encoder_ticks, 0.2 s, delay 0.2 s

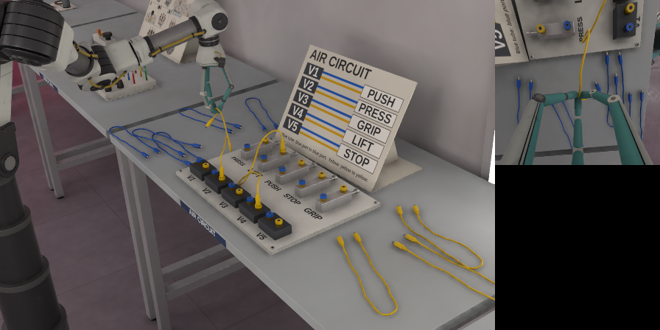R joints 54 -24 52 79 127 102 29, 658 -229 109, 0 0 -100, -36 93 0, 0, tips 0 -5 200, 4 4 200, -5 4 199. Torso joints 518. Base. Camera -915 -1140 902, 78 41 -48, 43 -90 -7
2666,1779,2637,2949,3490,3208,2373,0,0,-5,200,4,4,200,-5,4,199,518,0,0,2048

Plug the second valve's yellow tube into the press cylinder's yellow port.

2586,1817,2614,2923,3577,3163,2293,9,0,9,195,-12,-7,192,9,-5,193,519,0,0,2048
